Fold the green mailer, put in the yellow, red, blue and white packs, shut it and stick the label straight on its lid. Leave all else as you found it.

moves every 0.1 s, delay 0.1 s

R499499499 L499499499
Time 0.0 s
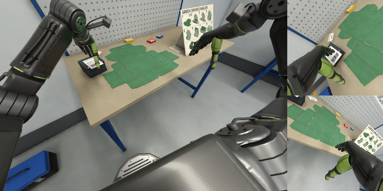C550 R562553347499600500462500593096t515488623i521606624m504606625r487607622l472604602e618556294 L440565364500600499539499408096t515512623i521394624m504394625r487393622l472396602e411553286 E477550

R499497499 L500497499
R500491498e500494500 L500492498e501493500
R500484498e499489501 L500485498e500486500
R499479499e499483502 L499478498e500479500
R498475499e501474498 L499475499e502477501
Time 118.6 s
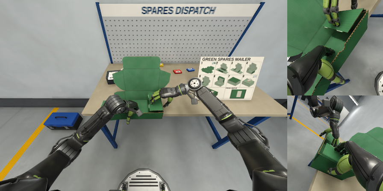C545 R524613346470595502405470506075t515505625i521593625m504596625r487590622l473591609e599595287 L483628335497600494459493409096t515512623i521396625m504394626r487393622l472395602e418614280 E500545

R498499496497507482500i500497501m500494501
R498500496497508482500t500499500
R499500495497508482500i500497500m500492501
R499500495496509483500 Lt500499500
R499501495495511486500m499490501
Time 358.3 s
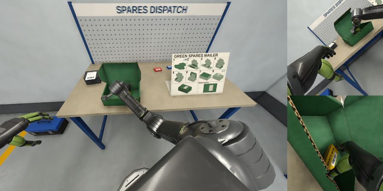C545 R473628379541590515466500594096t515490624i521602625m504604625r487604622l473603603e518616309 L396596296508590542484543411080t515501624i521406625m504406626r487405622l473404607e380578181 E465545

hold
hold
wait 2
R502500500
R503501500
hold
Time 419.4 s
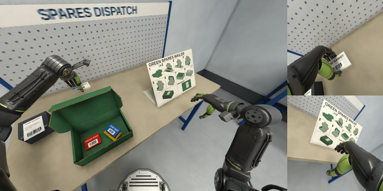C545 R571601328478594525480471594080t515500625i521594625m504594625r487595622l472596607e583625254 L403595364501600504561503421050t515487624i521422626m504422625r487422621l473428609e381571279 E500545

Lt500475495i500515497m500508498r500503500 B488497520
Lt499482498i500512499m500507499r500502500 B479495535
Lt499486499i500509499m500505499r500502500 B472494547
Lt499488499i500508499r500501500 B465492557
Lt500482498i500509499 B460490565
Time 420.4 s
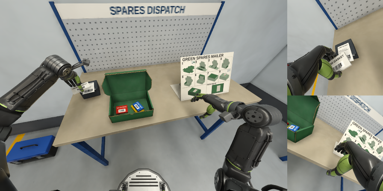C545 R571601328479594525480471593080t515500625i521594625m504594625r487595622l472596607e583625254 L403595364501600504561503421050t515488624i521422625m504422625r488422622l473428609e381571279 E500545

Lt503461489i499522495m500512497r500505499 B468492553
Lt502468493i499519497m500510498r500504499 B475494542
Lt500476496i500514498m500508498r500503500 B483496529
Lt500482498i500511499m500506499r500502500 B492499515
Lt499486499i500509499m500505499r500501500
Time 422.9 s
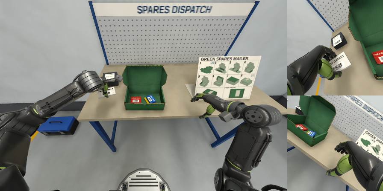C545 R571601328478594525480471594080t515500625i521594625m504594625r487595622l472596607e582625254 L449597355494598518528519406050t514488624i521423626m504423625r487423622l473428609e393578290 E500545

L545501495505510501500t502468493i500518496m500510497r500504500
L545501496505510501500t501476496i500513498m500507498r500502500e523505516
L546501496505510501500t501482498i500510499m500506499e524503516
L545500497506510500500t500486499i500508499m500505499r500502500
L545500498506510499500t500488499i500507499m500504499r500501500
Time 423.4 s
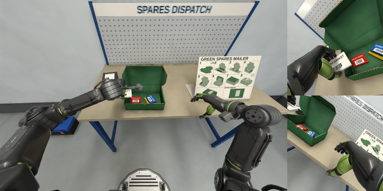C545 R571601328478594525480471594080t515500625i521594625m504594625r487595622l472596607e582625254 L474598354496596529509529405052t515490625i521422626m504422625r487422622l473428609e407582299 E500545

L539504504503509499500t500481498i500510499m501506499r500502500
L529508513499507500500t502468494i499516497m501509498r500503499
L517515522494504500500t504454487i499524495m501513497r501505499
L506522529489501499500t504450483i499527493m500514496r501506499e513499506
L500529528485500499500t504452484i499526493e512499505
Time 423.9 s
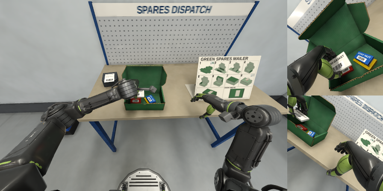C545 R571602328478594525480471594080t515500625i521594625m504594625r487595622l472596607e582625254 L488604361499597525499525403051t515488624i521422626m504422625r487422622l473428609e416583303 E500545

L499535521484500499500t503457487i499525494e513502504
L498533512487500500500t502463490i499522495m500512497r500505499
L498524505491500500500t501471494i499517497m500510498r500504499
L498517502495500499500t501478497i499513498m500508499r500503500
L499516500498500499500t500484498i500510499m500506499r500502500
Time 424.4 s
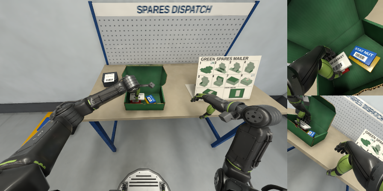C545 R571601328478594525480471594080t515500625i521594625m504594625r487595622l472596607e582625253 L488621369500600501500501400051t515488625i521422626m504422625r487422622l473428609e422585304 E500545

L499512499499500500500t500492499i500505499m500503499r500501500
Lt500499500i501500500m500500499r500500499
L499499500t500501500i500498500m500498500r500498500l500497500
Lt500502500i500496500m500495500r500495500l500495500
Lt500509499i500488500m500488500r500488500l500485500
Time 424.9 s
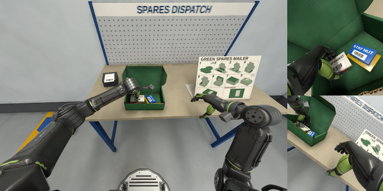C545 R571601328478594525480471594080t515500625i521594625m504594625r487595622l472596607e582625253 L488624369500600500499500400057t515492624i521420626m504420625r487420622l473425609e423587304 E500545

Lt501512499i500485499m500485500r500487500l500484499
Lt500507500i500491500m500492500r500491500
Lt500501501
Lt500497501i500502500
hold
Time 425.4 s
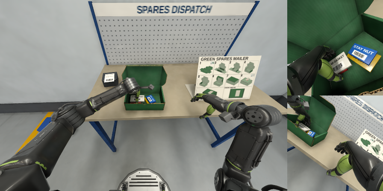C545 R571601328478594525480471594080t515500625i521594625m504594625r487595622l472596607e582625253 L488624369500600500499500400077t515500625i521408626m504408625r487408622l473409608e423587304 E500545

Lt500498500
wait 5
L498500499
L497500499
hold
hold
L500496499
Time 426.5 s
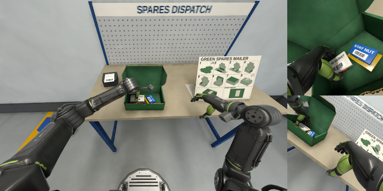C545 R571601328478594525480471594080t515500625i521594625m504594625r487595622l472596607e582625253 L487625369500600500500500400074t515498625i521409625m504408625r487408622l473409608e422587304 E500545

L500482500
L500465500501500500500
L499455496504500500500
L499453490508500500500e493482505
L500462478512500500500
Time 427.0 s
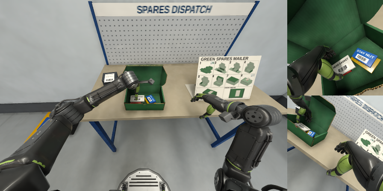C545 R571601328478594525480471594080t515500625i521594625m504594625r487595622l472596607e582625253 L488612369500600502500502400074t515498625i521409625m504409625r487408622l473409608e422582306 E500545

R497498500501499500500t500505500i500494500m500494500r500494500l500495502 L501474466515500500500t500496500i500505500m500505500r500505500l500504501
R489496505503493499500t500509500m500490500r500489500l500491503 L500482462516500500500
R479493511505486498500i500494500m500495500r500495500l500495502 L497484464515502500500i500505500m500505500
R475492515506484498500t500503500i500495500m500495500r500495500l500495501 L487491475509508499500t500497500i500503500m500504500r500503500
R475491516507484498500t500499500i500498501m500499500 L476497486504514499500t500496500e457497478
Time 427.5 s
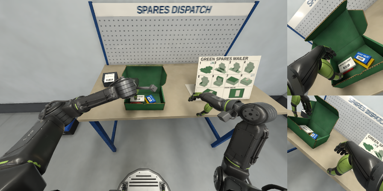C545 R566600331477594526470467590066t515507625i521588625m504587625r487587622l472589609e582625256 L488597354500596530498530404066t515494625i521414625m504413625r487413622l473413609e415581304 E500545

R475491515507483498500t500510499i500493500m500496499 L471499491502517499500t500490500i499506500m500503500
R475491514507483498500t500502500i500498500m500499500 L471499491502517499500t500498500i500501500m501500500
R475491514507483498500t500515499i500491499m500495499 L471499491502517499500t501489499i500506500m500503499
R477492513506485498500t500496500i500502500m500500501e493493519 L472499491502517499500t500503500i500497500m500499500
R486495508504491499500m500501500 L472498491502517498500
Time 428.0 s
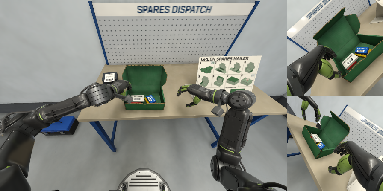C545 R552595341471591530440459568051t515516624i521580625m504583625r487585622l472587609e581620268 L473596349513593533468536412052t515485624i521419625m504417625r487414622l473413609e386577283 E500545

L473499491502517498500i500496500
Rt500497500 L472499492502517499500
L473499492502517499500
L473498492502517499500
L475498493503515498500
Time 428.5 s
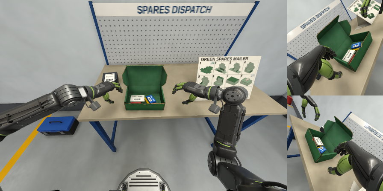C545 R549595342470591530436458564060t515509624i521584625m504585625r487585622l472587609e580620269 L460596345524592531445539426060t515490625i521416625m504416625r487415622l473413609e374568267 E500545

L484498497502509498500
L494498499
L501499499500501500500
hold
hold
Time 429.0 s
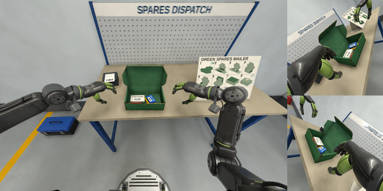C545 R549595342470591530436458564060t515510624i521584625m504585625r487585622l472587609e580620269 L452595343531590530436543436060t515490625i521416625m504416625r487415622l473413609e370564259 E500545

hold
hold
hold
L502499499
hold
hold
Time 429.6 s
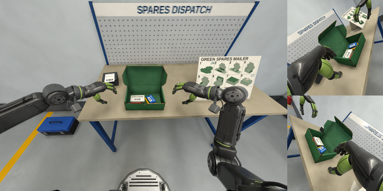C545 R549595342470591530436458564060t515510624i521584625m504585625r487585622l472587609e580620269 L453595343530590530436543436060t515490625i521416625m504416625r487415622l473413609e370564259 E500545

hold
R501494512493501502500t500504500i500498500m500499500r500498500l500498500 L500494511493498499500t500497500i500502500m500501500r500503500l500502500
R502489525486503504500t500513499i500493500m500497500 L500490524486496497500t501486499i500508500m500504500
R502488532484505504500t500507500i500497500m500498500 L501488531484495496500t500493500i500504500m500502500e513500532
R502489531484505504500t500498500i501500500 L501487531484495495500t500502500i500499500
R502487528484504504500 L500486529485496495500
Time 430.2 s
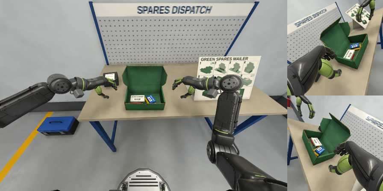C545 R550592351467593516441466573048t515518624i521579625m504583625r487584622l472585609e581613281 L453593351533593516441534427047t516481624i521421625m504418625r487417622l473415609e374565269 E500545

R501487527485504504500i500502500e502470529 L500487527485496496500
R502487528485505505500e505468526 L500487527485495496500
R503488529485505505500e501467525 L501488528484495496500
R502488530485505504500 L501489529484495496500
R501489530485505504500t500499500i500501500m500501500l500501500 L501489529485495496500t500501500m500499500r500499500l499499500
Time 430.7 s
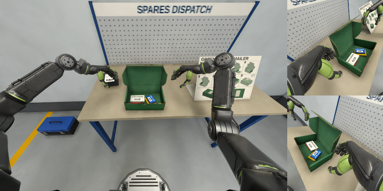C545 R550585366459591490449486585056t515512624i521582625m504583625r487583622l472585609e582596296 L453586366541591490450514415056t515488625i521417625m504418625r487417622l473415609e385563286 E500545

R498488530487504504500 L503488530487496497500
R494488531490503503500 L507487531489497498500
R487487532495502501500t500499500 L514487532494498499500
R480487533499501500500t500503500i500498500m500498500r500498500l500498500 L521487533t500498500i500502500m500502500r500502500l500502500
R475491522t500504500i500495500m500495500r500495500l500496500 L525491521t500493500i500504500r500505500l500505500
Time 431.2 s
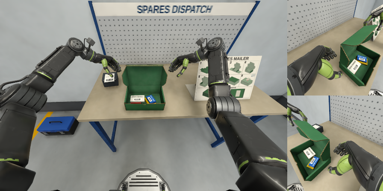C545 R546579385453584472454504589058t515511624i521583625m504583625r487583622l472586609e573567310 L458579385548584473455496411057t515489625i521417625m504417625r487417622l472414609e411554306 E500545

R473496506r500496500l500496500 L526496506501499500500t500499500i500501500m500501500r500501500l500502500
R472499496t500508500i500496500m500498500 L526498497t501490499i500506500m500504500r500503500l500503500
R472498494t500501500i500499500m500499500r500499500l500499500 L526499495t500500499i500501500m500501500l500501500
R479498493502501500500t500504500i500495500m500495500r500495500l500496500 L520499493502500500500t500496500i500505500m500505500r500505500l500505500e500499500
R488499490504500500500t500504500 L512499489504500500500t500497500i500505500m500505500r500505500l500505500e489501495
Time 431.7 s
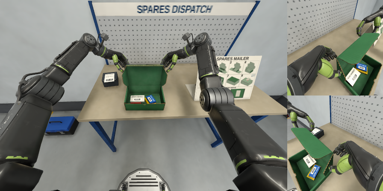C545 R532577388453584473455503589046t515518624i521578625m504579625r487579622l472581609e567568312 L471578388548584473456497410046t515482624i521422625m504420625r487420622l472419609e416554309 E500545

R495503486507500501500t500504500i500495500m500495500r500495500l500496500e510526492 L505502486507500500500m500505500r500505500l500505500e479509491
R498506483511500501500t501504500m500499500l500497500e515534487 L502506483511500500500t501499500i500501500m500501500r500504500l500503500e474515486
R500510481513500500500t501506499i500497500m500499500r500495500l500494500 L501509482513500500500t501495499i500502499m500501499r500505500l500504500
R500509481513500501500t501507499i500496500m500498500r500494500l500493500 L501508482514500500500t501493499i500504499m500502499r500505500l500505500
R500512483513499501500t501507499i500495499 L501511483514500500500
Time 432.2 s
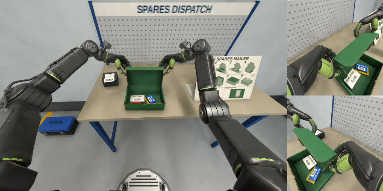C545 R529580381453588490456486589037t515521624i521573626m504574625r487572622l472574609e572588304 L474581381547588489456513411038t515479624i521427625m504425625r487428622l472426609e401560300 E500545

R500513484514499500500t501507499i500493499m500497500r500496500l500496500 L500512484514500499500
R500514485514500500500t500507499m500497500 L500514485514500499500t501495499i500504499m500502500r500502500l500502500
R500515486514500500500t500507499i500494499m500497499r500498500l500498500 L501514487514500500500t501494499i500505499m500502500
R500517488515499500500t500507499i500494499m500497499r500498500l500498500 L501515488515500500500t501493499i500505500m500503500
R500518489515499500500t500502500i500495500r500497500l500497500 L501516488516500500500t500493499i500505500r500501500l500501500
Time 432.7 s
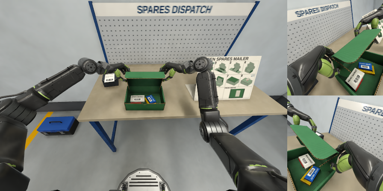C545 R529586375453587511456465583027t515528623i521569625m505570625r487567622l473569609e575602295 L474587375547587511456535417029t515474623i521431624m504428624r487432622l472430609e392566293 E500545

R500518490515500500500t500499501i500497500 L501517490515500500500t500492499i500505500m500503500r500502500l500502500
R500518491516500500500t500498501m500500501 L501517491515500500500t500496500r500503500l500503500
R500518492516499500500t501497501i500499500 L502517492516500500500t500499500i500503500l500503500
R501517492516499501500t501500500i500498500m500499501r500498500l500498500 L501516492516500500500t500501501i500502500m500501500r500502500l500503500
R501512495511500501500t501500500 L492510496511500500500i500501500r501500500l500501500
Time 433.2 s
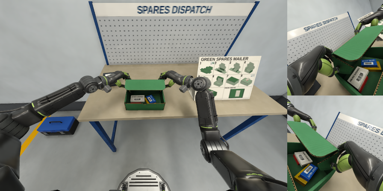C545 R529595371453580536455442568026t514527624i521567625m505568625r487564622l473566609e575616280 L474595371547580537456558431022t514469623i521434625m504432624r487435622l472433609e386575284 E500545

R501506498505501500500 L480502501t500499500i500499500m500499500r500499500l500498500e488486492
L480490499498497503500t500501499i500498500m500497500r500496500l500495500
Rt501500500i500498500 L491478491494494507500t500505500i500495500m500494500r499493500l500492500
L500473486492492509500t500514501i500488500m500490501r500485500l500487500
L501471485492492510500t501514501i500489500m500491501l500489500
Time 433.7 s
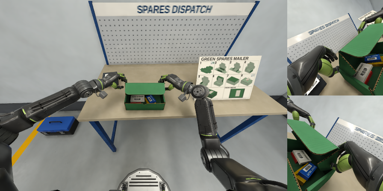C545 R529597370452575545456435562026t514526624i521567626m505567625r487562622l473564609e575619274 L468592368540581542456558431029t514472623i521430625m504428624r487430622l473428609e382573280 E500545

Ri500498499 L501472485491492510500t501511501l500491500
Rt501500500 L501472486491492509500m500497500
L501472486491492509500t500503500
L502472486491492510500
L515478488494494507500
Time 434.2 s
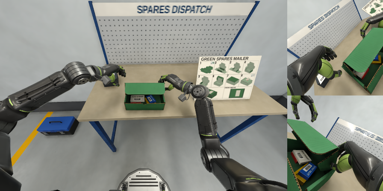C545 R529597370452576545456435562027t514526624i521568625m505567625r487562622l473564609e575619274 L467579361521592533459539418051t515486624i521420625m504420625r487419622l473417609e384565285 E500545

Rt501500500 L533485492
L543493496
Ri500498500 L544498498500500501500e532494527
L543501499
L542501499
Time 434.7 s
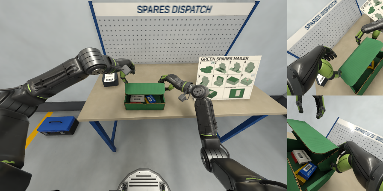C545 R529597370452576545456435562027t514526624i521568626m505567625r487562622l473564609e575619274 L485572358513595529461532414051t515486624i521420625m504420625r487419622l473417609e402558302 E500545

L541502499
L540501499
L528500498
L511499498
L501499499
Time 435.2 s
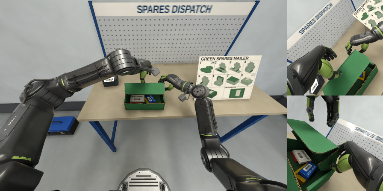C545 R529597370452576545456435562027t514526624i521569626m505567625r487562622l473564609e574619274 L504573357513595529461532414051t515486624i521420625m504420625r487419622l473417609e416558309 E500545

hold
hold
hold
L499499499
L498499499
hold
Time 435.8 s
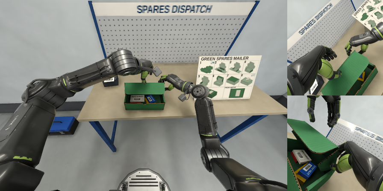C545 R529597370452576545456435562028t514525624i521569626m505567625r487562622l473564609e575619274 L504573358513595529461532414051t515486624i521420625m504420625r487419622l473417609e416559309 E500545

hold
Re499495498 L499506500499500500500
L499514501499499500500
L499518501499499500500
L499519500498499501500
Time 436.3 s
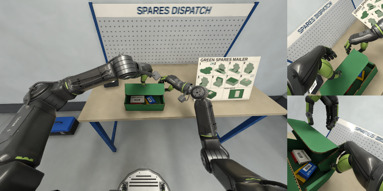C545 R529599370452576545456435562028t514525624i521569626m505567625r487562622l473564609e574620273 L504579358513595528462531413051t515486624i521420625m504420625r487419622l473417609e415561308 E500545

L499512499
R499500499 L500509498499499500500
R499500499501500500500 L500509499499499500500
L500509500499499501500
R499499499501500500500 L500508500
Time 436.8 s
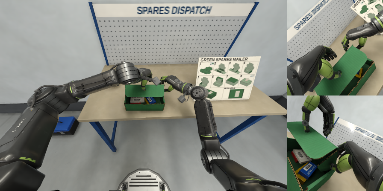C545 R529599370452575545455435562028t514524624i521567626m505567625r487562622l473564609e574620273 L504586358511596526463528412051t515486624i521420625m504420625r487419622l473417609e416565308 E500545

R499499499501500500500 L499508499
R499500499502500500500 L499509497500499499500t501500501
R501501501502499499500 L499508495501498499500
R510505516498495494500t500501500i500499500 L499506496
R519509532494491489500t500499500i500501500m500501500r500501500l500501500 L499503498502500500500
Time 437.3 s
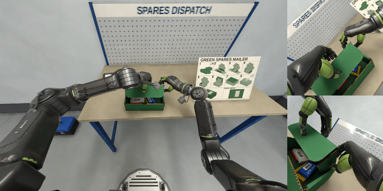C545 R530600371453576545453435560028t515525624i521567626m505567625r487562622l473564609e575620273 L504590357511596526465528411052t515487625i521420625m504420625r487419622l473417609e416568308 E500545

R514511533493489488500t500494500i500507500m500506500r500509500l500509500 L499502499502500499500
R504513526493488487500t500483500i500519500m500518500r500519500l498521500 L499502499502500499500
R497514521493489486500t500472500i500528500m500527500r500528501l500527498 L499501498
R496513518493489487500t500473500i500525500m500524501r500529499l499527495 L499501498502500499500t499500499
R495514516493489487500m500519500r500521500l501517495 L499501498
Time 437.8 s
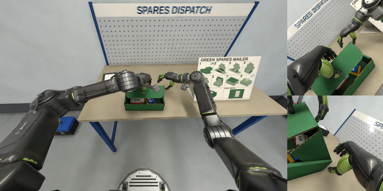C545 R534609386465590525428457554070t515504625i521589626m504588626r487585623l472588609e578603291 L504592357512595529465531412052t516487625i521420625m504420625r487419622l473417609e415569307 E500545

R495514513493490488500i500508499r500513499l500509496 L499502498502500500500
R497512504496494492500 L500503499
R498510494 L500503499
R500511489i500501500 L500503499t498500500
R501509489 L500504500
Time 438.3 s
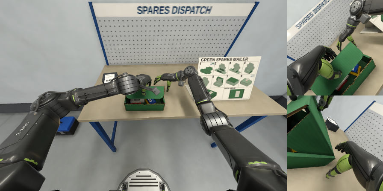C545 R533617387476596514417472548095t515492624i521602625m504602626r487602622l472598606e575594300 L504593356512594531465533412052t515487624i521420625m504420625r487419622l473417609e415571306 E500545

R500505493500500500500 L499506502
L499509504e498502499
L499510504501500499500i499500501
L499509503t499498501
L499507501
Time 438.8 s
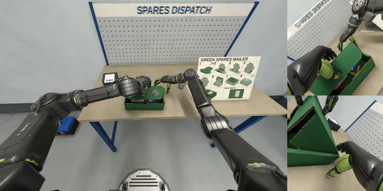C545 R533618386476596514417472548095t515492624i521602625m504602626r487602622l472598606e575596298 L504597358513594531465534413055t514489624i521419626m504420625r487419622l473417609e414573306 E500545

Li500501500
Lt500493500i500503500m500502500r500505500l500506500
Lt501491499i501504499
hold
R499499499500501500500 L498501502501501500500i500504499m500502500r500502500l500502500
